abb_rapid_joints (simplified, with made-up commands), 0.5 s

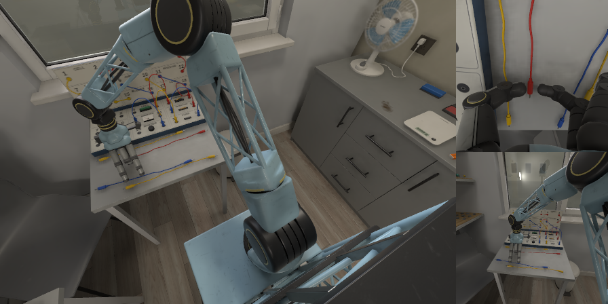R joints -3 39 37 100 -25 54 -131, 628 333 20, -7 0 -100, -100 -2 7, 19, tips 0 -22 158, 30 124 157, 0 20 160, -30 125 157. Torso joints 329. Base. Camera 6 170 692, 53 -27 -80, -46 -89 0
MoveAbsJ [-2.6,38.9,37.4,100.0,-25.4,53.6,-130.9], v10, fine, tool0;
g_MoveTo 19.1;
Set_thumb [0.0,-22.3,157.8];
Set_index [30.3,124.4,157.3];
Set_middle [0.0,20.1,160.2];
Set_ring [-30.3,125.1,156.6];
Set_torso [328.6];
Set_base [0.0,0.0,0.0];

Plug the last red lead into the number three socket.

MoveAbsJ [-3.0,39.8,36.8,100.3,-26.0,52.4,-130.4], v30, fine, tool0;
Set_thumb [0.0,-22.5,157.8];
Set_index [30.3,124.5,157.6];
Set_middle [0.0,20.2,159.5];
Set_ring [-30.3,125.2,156.9];
Set_base [0.1,0.0,0.0];
